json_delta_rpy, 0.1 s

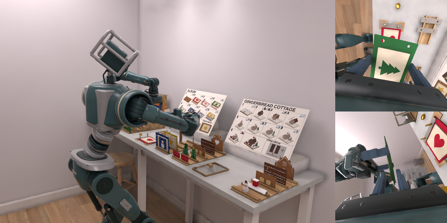R 435 75 191, -62 79 0, 0 0 -100, 28. L 406 146 195, 1 0 -100, 99 -17 1, 99. Base. Camera -619 -1310 574, 61 77 -20, 79 -61 3

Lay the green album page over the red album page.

{"right": {"position": {"x": 6.7, "y": -9.3, "z": -0.6}}, "left": {"grip": 0.86}}
